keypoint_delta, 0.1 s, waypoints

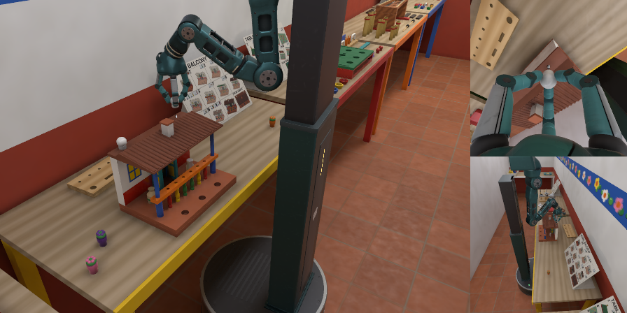R -195 501 1160, 0 100 0, 95 0 -30, 22, tips 0 -20 152, 17 10 152, -16 9 152. Base. Camera 774, 0 53 85, 100 0 0

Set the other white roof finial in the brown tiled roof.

R500509499514501496487501504t500510495i489492494m512492493 B500500500
